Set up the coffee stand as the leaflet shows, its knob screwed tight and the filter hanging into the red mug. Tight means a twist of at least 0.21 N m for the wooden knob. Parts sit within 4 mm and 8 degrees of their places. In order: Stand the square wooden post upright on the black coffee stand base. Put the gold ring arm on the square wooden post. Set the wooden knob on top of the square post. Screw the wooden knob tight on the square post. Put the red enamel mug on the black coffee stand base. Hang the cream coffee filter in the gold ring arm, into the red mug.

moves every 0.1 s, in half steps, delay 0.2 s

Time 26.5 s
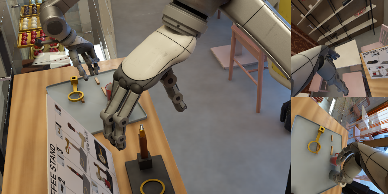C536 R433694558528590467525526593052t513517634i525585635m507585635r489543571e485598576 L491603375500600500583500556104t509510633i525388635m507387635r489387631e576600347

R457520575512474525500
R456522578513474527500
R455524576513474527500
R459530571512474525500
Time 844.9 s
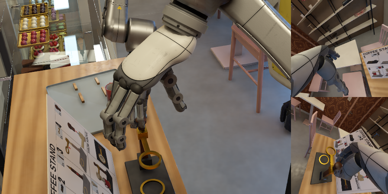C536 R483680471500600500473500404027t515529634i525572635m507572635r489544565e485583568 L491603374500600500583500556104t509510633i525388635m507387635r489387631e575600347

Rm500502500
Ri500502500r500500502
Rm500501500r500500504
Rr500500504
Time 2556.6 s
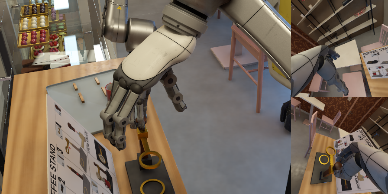C536 R483680471500600500473500404028t515529634i526572636m507572635r489544571e485583568 L491603375500600500583500556104t509510633i525388635m507387635r489387631e575600347

Rt501515496i499493498m500494497r500500497
Rt502523493i498489497m499490496
Rt502522493r500500497
Rt502522493i498489496m500490496r500500497
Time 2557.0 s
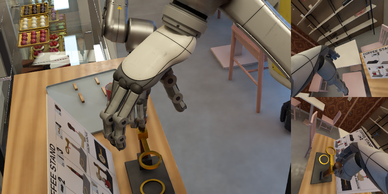C536 R483680471500600500473500404022t515531633i526569635m507570634r489544569e485583568 L491603375500600500583500556104t509510633i525388635m507387635r489387631e575600347

Rt502522493r500500497
Rt501521493r500500497
Rt501521494i499490497r500501497
Rt501511498i499495499m500495499r500500499
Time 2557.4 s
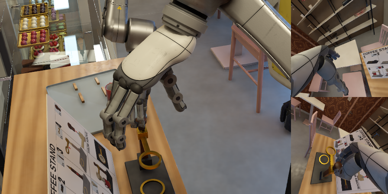C536 R483680471500600500473500404022t516532633i525569635m507569634r489544565e485583568 L491603375500600500583500556104t509510633i525388635m507387635r489387631e575600347

Rt500501500i499500500m499500500r500500502
Rt500499500i500501500m500501500
hold
Rt500500499i500501500m500501500
Rt500500499m500501500
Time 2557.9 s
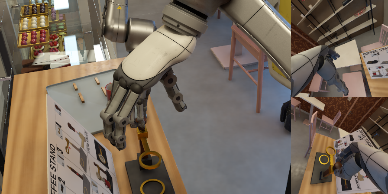C536 R483680471500600500473500404026t515529634i526571635m507571635r489544566e485583568 L491603374500600500583500556104t509510633i525388635m507387635r489387631e575600347

Rt500497500i500504500m500504500
Rt499496500
hold
Ri500502500m500502500r500500502
Ri500502500r500500503
Rr500500504
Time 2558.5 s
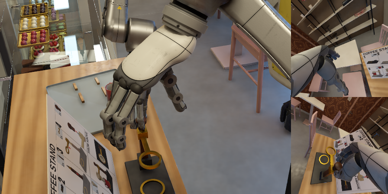C536 R483680471500600500473500404034t514525633i526575635m507575635r489544567e485583568 L491603374500600500583500556104t509510633i525388635m507387635r489387631e575600347

hold
hold
Rt500502501i500497501m500497501r500500501
Rt500503501i500496501m500496501
Rt501504500i500495500m500496500
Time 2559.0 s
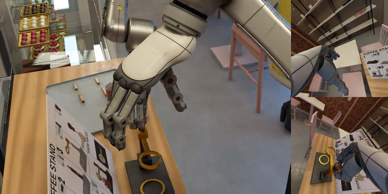C536 R483680471500600500473500404035t514525633i526576635m507576635r489544571e485583568 L491603374500600500583500556104t509510633i525388635m507387635r489387631e575600347

Rt501505500i500495499m500495499
Rt501505500m500496500
Rt500501500
Rt500507498i499496499m500497499r500500499
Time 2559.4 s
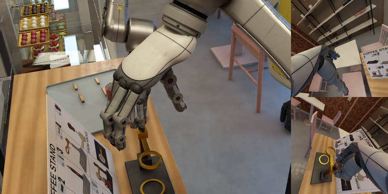C536 R483680471500600500473500404026t515529634i526570635m507571635r489544571e485583568 L491603375500600500583500556104t509510633i525388635m507387635r489387631e575600347

Rt501516495i499492498m500493496r500500497
Rt502521493i498490497m500491495
Rt501519494i499491497r500500497
Rt501519494i498490497m499490496r500500497
Rt501513497i499493498m499493498r500500497
Rt501513497r500500497
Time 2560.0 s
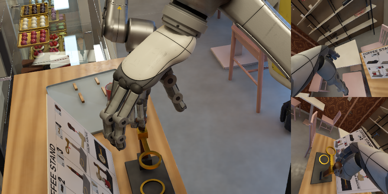C536 R483680471500600500473500404022t515531634i526569635m507569635r489544567e485583568 L491603375500600500583500556104t509510633i525388635m507387635r489387631e575600347

Rt500507498i500496499m500497499r500500499
Rt500501500i501500500m501500500r500500502
Rt500500499i500501500m501501500
hold
Rt500500499i499501500m500501500
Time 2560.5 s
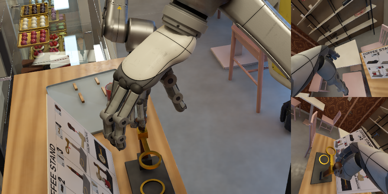C536 R483680471500600500473500404024t515530634i527569635m507570635r489544566e485583568 L491603374500600500583500556104t509510633i525388635m507387635r489387631e575600347

Rt500499500i500501500m500501499
Rt499496500i500505500m500505499
Ri500504500
Ri500504500m500503500
Rm500501501r500500502
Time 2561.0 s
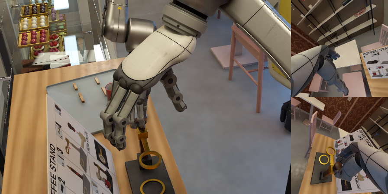C536 R483680471500600500473500404032t515526633i526574635m507575634r489544567e485583568 L491603374500600500583500556104t509510633i525388635m507387635r489387631e575600347

Rt500500501i500502500m500501501r500500503
Rr500500503
Rr500500502
hold
Rt501503500i500497500m500497500r500500501
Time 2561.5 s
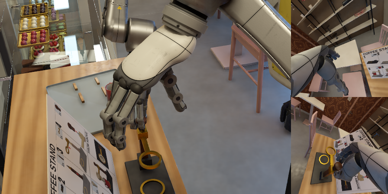C536 R483680471500600500473500404035t514525634i526576635m507576635r489544570e485583568 L491603374500600500583500556104t509510633i525388635m507387635r489387631e575600347

Rt501505500i500496500m500495500
Rt501505500i500496500
Rt501505500i500496500m500495500
Rt500499500i500496500
Rt501508498i499498500m499497499r500500499
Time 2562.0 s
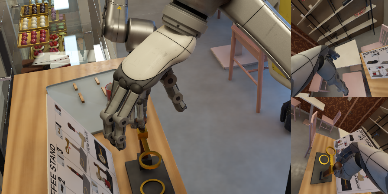C536 R483680471500600500473500404027t515529634i526572635m507572635r489544571e485583568 L491603375500600500583500556104t509510633i525388635m507387635r489387631e575600347

Rt501516495i499495498m499494497r500500497
Rt502521494i499493498m499492497
Rt501515496i499495499m500494498r500500497
Rt501515496i499494499m500493498r500500497
Rt501515496i499493498r500500497
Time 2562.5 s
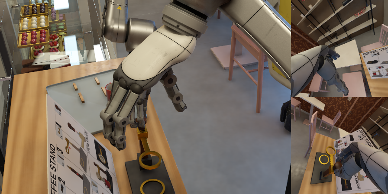C536 R483680471500600500473500404022t516532634i526570635m506570635r489544569e485583568 L491603375500600500583500556104t509510633i525388635m507387635r489387631e575600347

Rt501514496i499494498r500500497
Rt500513496r500501497
Rt500507499i499497500m500497499r500500499
Rt500501500i500500501m500501500r500500502
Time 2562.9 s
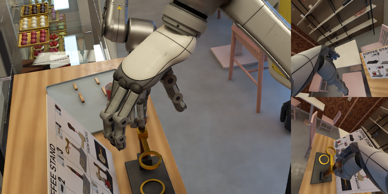C536 R483680471500600500473500404022t515532634i526570635m506570635r489544565e485583568 L491603374500600500583500556104t509510633i525388635m507387635r489387631e575600347

Rt500499500i500501500
Rm500501500
Ri500501500m500501500
Rt500500499i500502500m500502500
Rt499496500i500505500m500505500
Rt499495500r500499502
Rr500499504
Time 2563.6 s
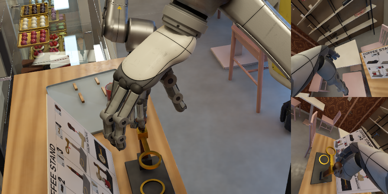C536 R483680471500600500473500404027t515529634i526571635m506572635r489544566e485583568 L491603374500600500583500556104t509510633i525388635m507387635r489387631e575600347

Rt500498500
Ri500501500r500500503
hold
hold
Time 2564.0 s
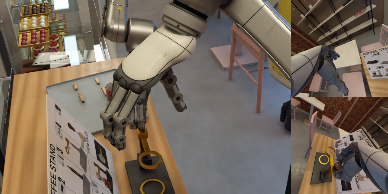C536 R483680471500600500473500404036t514525634i526576635m506576635r489543570e485583568 L491603374500600500583500556104t509510633i525388635m507387635r489387631e575600347

hold
Rt500503500i500497500m500497500
Rt501505500i500496500m500495500
Ri500496500
Rt501504500i500496500m500495500
Rt500503500i500496500
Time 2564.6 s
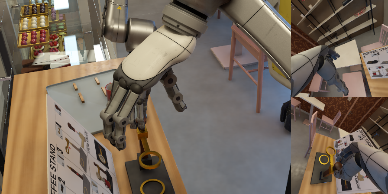C536 R483680471500600500473500404029t515528634i526573635m506573635r489543571e485583568 L491603374500600500583500556104t509510633i525388635m507387635r489387631e575600347

Rt500499500i500501500m500499500
Rt500507498i500498499m500497498r500500499
Rt501513496i499495498m500494497r500500497
Rt501516496i499493498m500493497
Rt501515496r500500497
